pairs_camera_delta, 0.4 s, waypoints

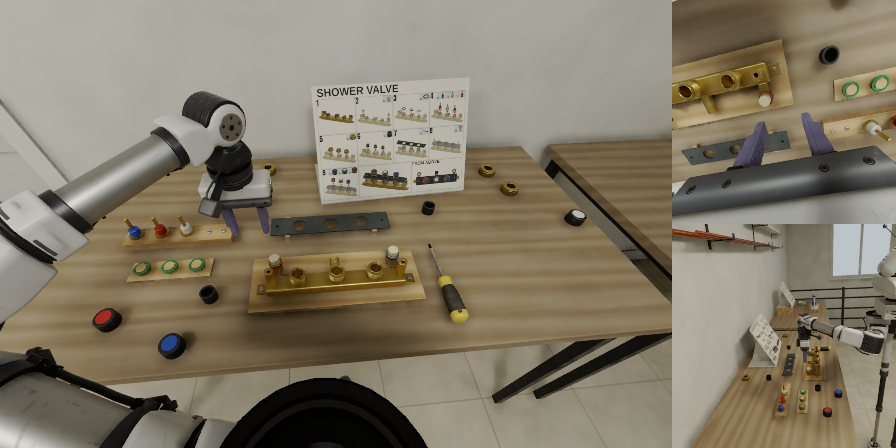R -169 7 572, 0 68 73, -100 8 -6, 48. Base. Head -6 47. Camera 561, 0 -68 -73

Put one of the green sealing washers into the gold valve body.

position x=-116 y=+7 z=+3 rotation rx=+0.0 ry=-0.4 rz=+0.4 grip=+5 | base forward=+0 left=+0 turn_left=+0.0
